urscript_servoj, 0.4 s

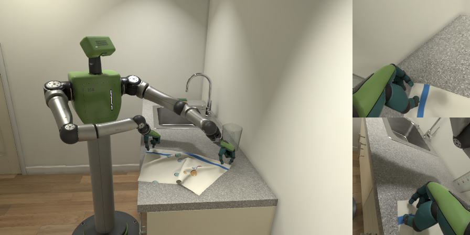R joints 70 1 -88 92 84 -58 -24, 347 215 27, 0 1 -100, -35 94 1, 15, tips 15 26 124, 16 68 126, 6 43 75, -10 40 67, -21 39 60. L joints 63 43 -56 59 30 -83 77, 678 503 27, 0 1 -100, -42 -91 -1, 14, tips 15 -27 124, 15 -69 125, 6 -43 74, -10 -41 66, -21 -39 59. Camera 1493 -336 701, -79 50 -36, 52 86 4
servoj([1.2250, 0.0122, -1.5280, 1.6035, 1.4708, -1.0059, -0.4147]) # right
rq_move(214) # right
set_thumb([0.015, 0.026, 0.124]) # right
set_index([0.016, 0.068, 0.126]) # right
set_middle([0.006, 0.043, 0.075]) # right
set_ring([-0.010, 0.040, 0.067]) # right
set_little([-0.021, 0.039, 0.060]) # right
servoj([1.0967, 0.7523, -0.9801, 1.0333, 0.5179, -1.4426, 1.3432]) # left
rq_move(218) # left
set_thumb([0.015, -0.027, 0.124]) # left
set_index([0.015, -0.069, 0.125]) # left
set_middle([0.006, -0.043, 0.074]) # left
set_ring([-0.010, -0.041, 0.066]) # left
set_little([-0.021, -0.039, 0.059]) # left

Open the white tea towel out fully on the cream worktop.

servoj([1.2142, 0.0144, -1.5573, 1.5897, 1.4673, -0.9752, -0.4294]) # right
rq_move(216) # right
set_thumb([0.014, 0.025, 0.124]) # right
set_index([0.015, 0.068, 0.126]) # right
set_middle([0.006, 0.044, 0.075]) # right
set_ring([-0.010, 0.040, 0.066]) # right
servoj([1.0752, 0.7501, -0.9804, 1.0289, 0.5121, -1.4228, 1.3560]) # left
rq_move(255) # left
set_thumb([0.015, -0.032, 0.124]) # left
set_index([0.016, -0.064, 0.125]) # left
set_middle([0.006, -0.044, 0.075]) # left
set_ring([-0.011, -0.040, 0.066]) # left
set_little([-0.022, -0.039, 0.059]) # left
